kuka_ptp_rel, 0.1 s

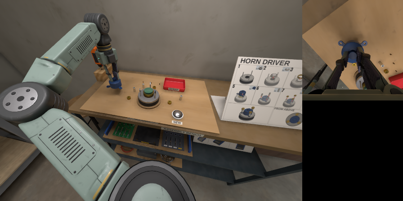R joints -64 109 75 75 74 109 -66, 738 225 124, 0 0 -100, 76 -65 0, 22. Torso joints 553. Base. Camera 238 1 436, 71 1 -70, 2 -100 0

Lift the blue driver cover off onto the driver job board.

PTP_REL {A1 -0.61, A2 -0.32, A3 1.67, A4 0.86, A5 -0.17, A6 -1.85, A7 0.26}
GRIP(12.3)
SET_torso({t1 0.9})
